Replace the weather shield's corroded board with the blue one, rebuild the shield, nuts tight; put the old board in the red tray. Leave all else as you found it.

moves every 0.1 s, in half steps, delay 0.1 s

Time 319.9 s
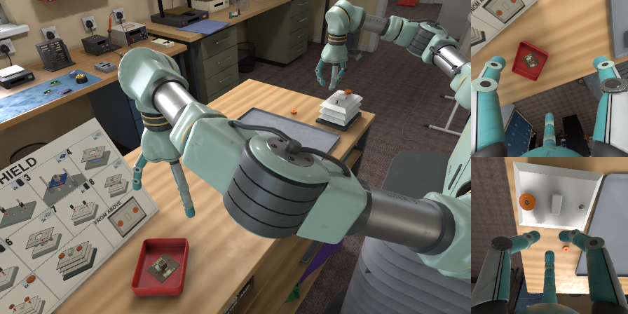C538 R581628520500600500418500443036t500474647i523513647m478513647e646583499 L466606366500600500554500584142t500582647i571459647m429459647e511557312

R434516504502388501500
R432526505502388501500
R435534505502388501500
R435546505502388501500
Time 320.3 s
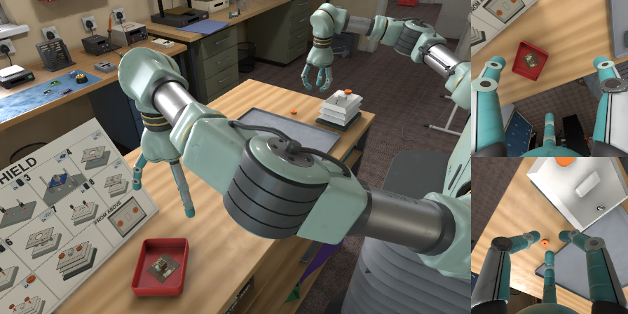C538 R569632521500600500473500404036t500474647i523513647m478513647e634582497 L466606366500600500554500584142t500582647i571459647m429459647e511557312

R435556502500390500500
R438560502500396500500
R445558503502404501500
R461542503502426501500
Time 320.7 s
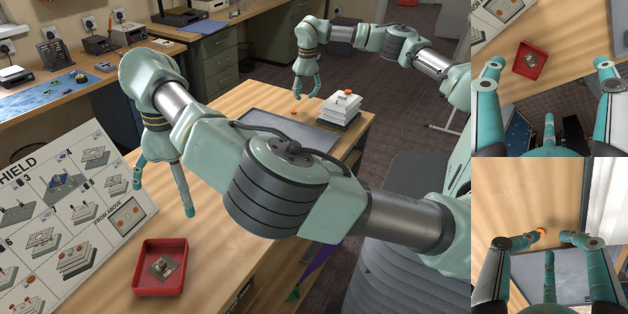C538 R557642522501600499538499407036t500474647i523513647m478513647e621586493 L466606366500600500554500584142t500582647i571459647m429459647e511557312

R476528500502448501500
R489510498502474501500
hold
R501498498
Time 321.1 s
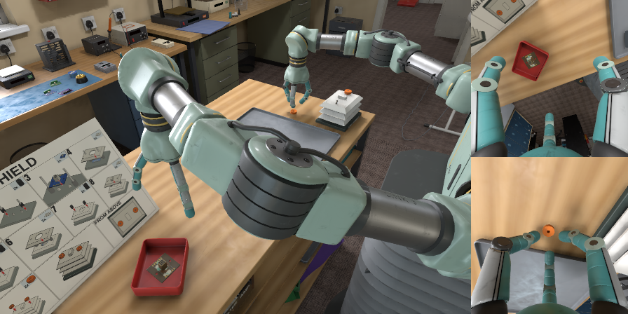C538 R553647522501600500563500423036t500474647i523513647m478513647e617588492 L466606366500600500554500584142t500582647i571459647m429459647e511557312

hold
hold
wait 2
R504496498
hold
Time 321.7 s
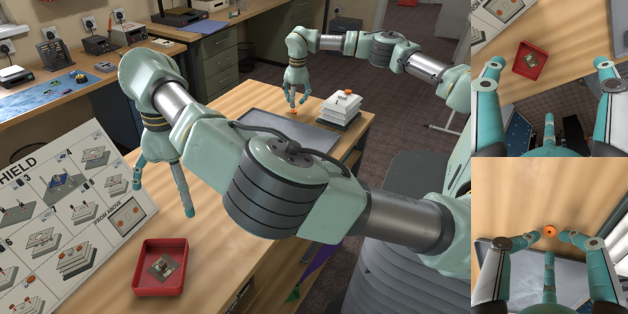C538 R552647522500600500564500423036t500474647i523513647m478513647e617588492 L466606366500600500554500584142t500582647i571459647m429459647e511557312

hold
R504498498
hold
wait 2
R503516497
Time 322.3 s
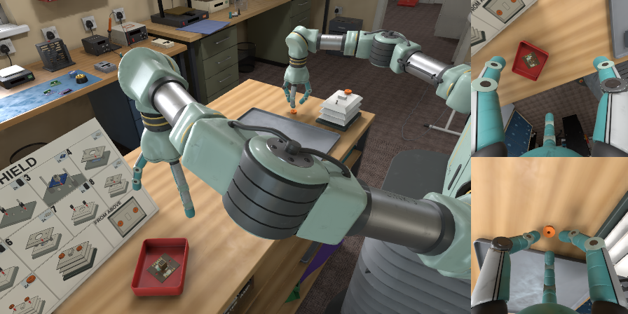C538 R553647523500600500564500423036t500474647i523513647m478513647e617588492 L466606366500600500554500584142t500582647i571459647m429459647e511557312

R501532498
R501542498
R501536498
R501526498
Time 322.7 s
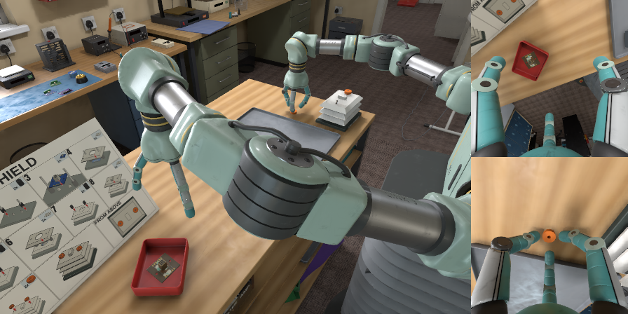C538 R553653523500600500564500423036t500474647i523513647m478513647e617590492 L466606366500600500554500584142t500582647i571459647m429459647e511557312

R501518498
R501512498
R503508497
R503504497
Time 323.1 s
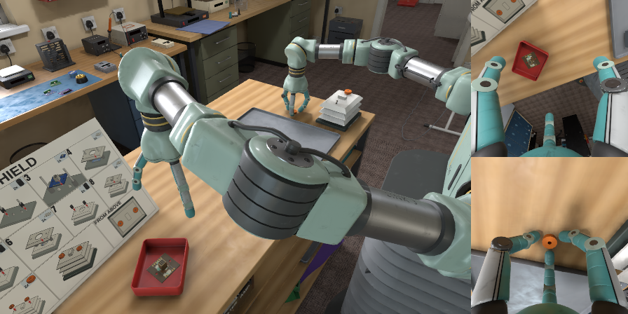C538 R552657523500600500564500423036t500474647i523513647m478513647e617593492 L466606366500600500554500584142t500582647i571459647m429459647e511557312

R503502497
hold
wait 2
Rt500504500i496498500m503498500
Rt500505500m504497500
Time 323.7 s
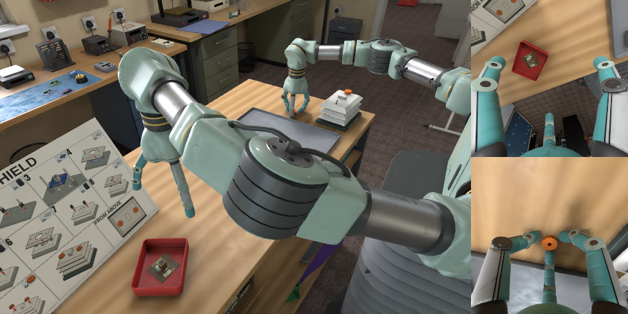C538 R552658523500600500564500423036t500474647i523513647m478513647e617594492 L466606366500600500554500584142t500582647i571459647m429459647e511557312

Rt500505500i496498500m504497500
Rt500505500i496497500m504497500
Rt500505500i496497500m505498500
Rt500505500i496497500m505498500
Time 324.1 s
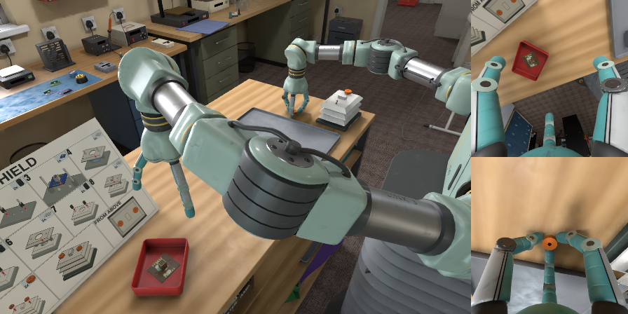C538 R552658523500600500564500423026t500480647i518511647m482510647e617594492 L466606366500600500554500584142t500582647i571459647m429459647e511557312

Rt500501500i499500500m502499500
Rt500503498i495498497m504497497
Rt500506496i491495495m508495495
hold
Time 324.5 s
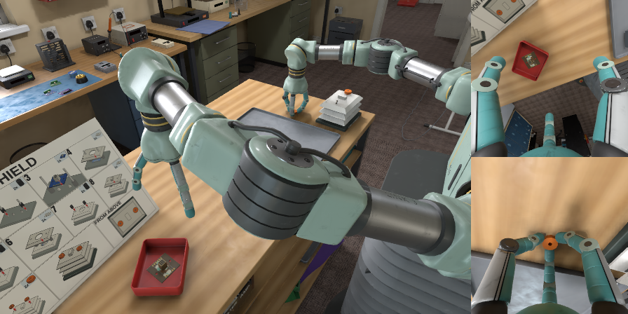C538 R552658523500600500564500423021t500482647i517509647m484509647e617594492 L466606366500600500554500584142t500582647i571459647m429459647e511557312

Rt500506498
Rm507497497
R503494497
R503476497
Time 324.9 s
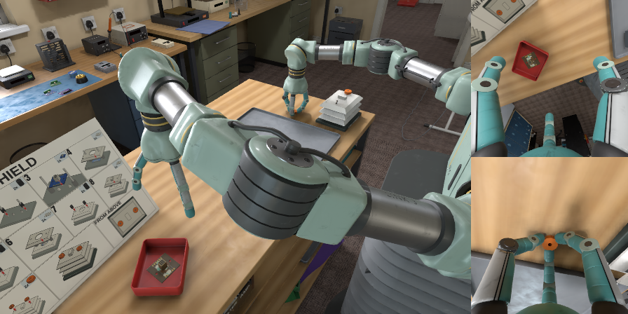C538 R552658523500600500564500423020t500482646i516509646m484509646e617594492 L466606366500600500554500584142t500582647i571459647m429459647e511557312

R504452495500494500500
R512428489500470500500
R524416481500442500500
R538412472500416500500
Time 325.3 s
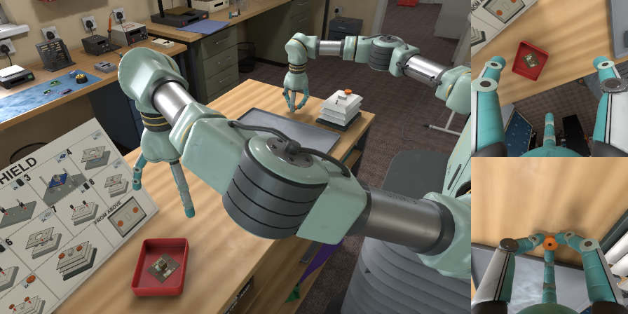C538 R553651522500600500568500426020t500482646i516509646m484509646e618590492 L466606366500600500554500584142t500582647i571459647m429459647e511557312

R546418468500400500500
R550428466498390499500t500507497i491495496m508496497
R550438469498388499500i490494495m509495496
R550448469498386499500t500508496i489493494m510495495
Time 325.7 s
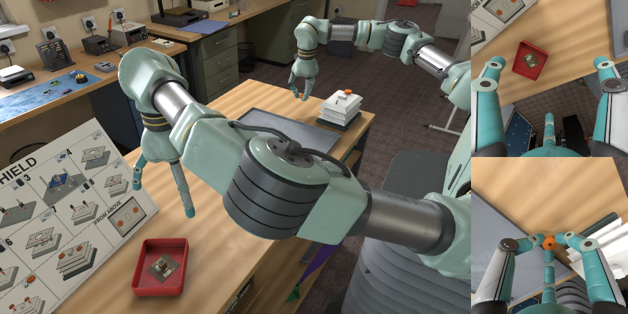C538 R561636517500600501599500483020t500483646i516509646m484509646e630578495 L466606366500600500554500584142t500582647i571459647m429459647e511557312

R550458469498386499500
R550470469500386500500i489493495
R550478466500388500500
R550484466500388500500
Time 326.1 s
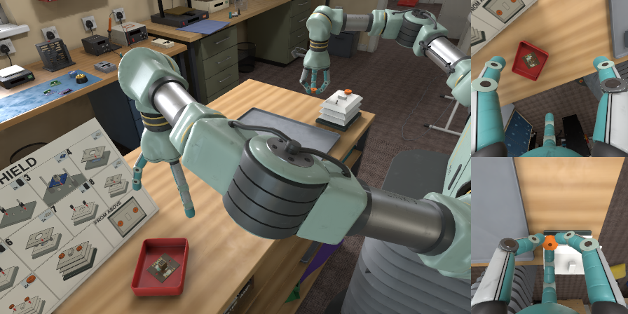C538 R570629512500600501586500550019t500483646i516509646m485509646e640573496 L466606366500600500554500584142t500582647i571459647m429459647e511557312

R550488466498388499500
R550492466498386499500
R550496466498386499500
R550498466498388499500
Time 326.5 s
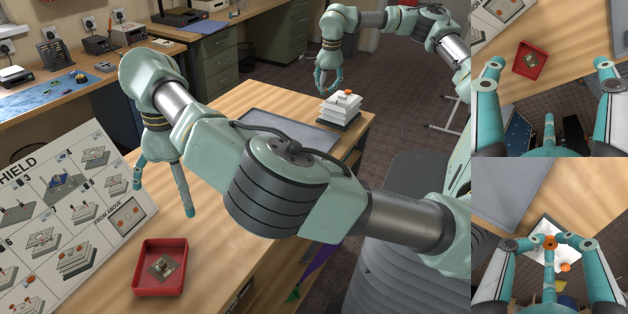C538 R578628506500600500534500594019t500483646i516509646m485509646e650572497 L466606366500600500554500584142t500582647i571459647m429459647e511557312

R547500467500392500500
R539502473500408500500
R528504479500430500500
R516502487498460499500
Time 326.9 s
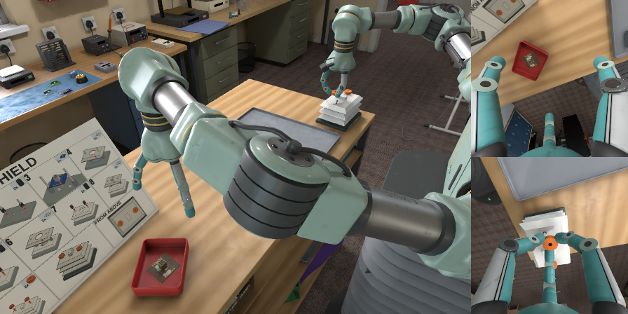C538 R586628501500600500473499596019t500483646i516509646m485509646e658572497 L466606366500600500554500584142t500582647i571459647m429459647e511557312

R508500494
hold
hold
hold
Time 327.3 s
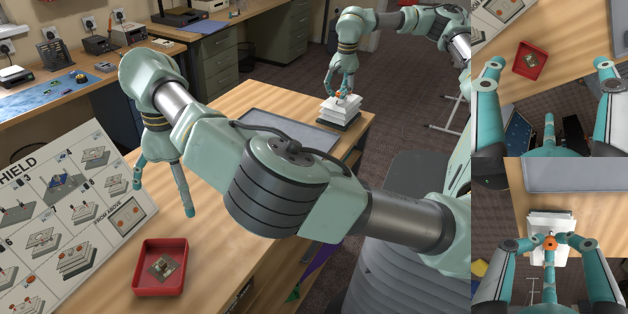C538 R588629501500600500461500592019t500483646i516509646m485509646e658572497 L466606366500600500554500584142t500582647i571459647m429459647e511557312

R503504497500476500500
R503510497500454500500
R503514497500442500500
R501512498500448500500
